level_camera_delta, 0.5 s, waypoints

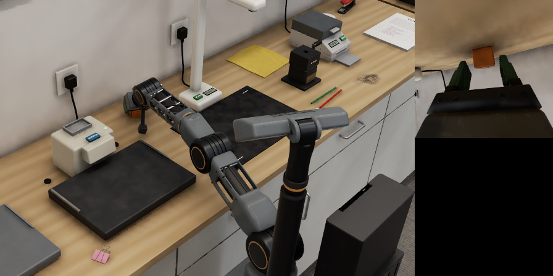R -168 1210 1842, -27 71 64, -93 -2 -37, 58. Camera 1245, 3 58 81, 100 -6 0

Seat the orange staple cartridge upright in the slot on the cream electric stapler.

R500501500500499500462
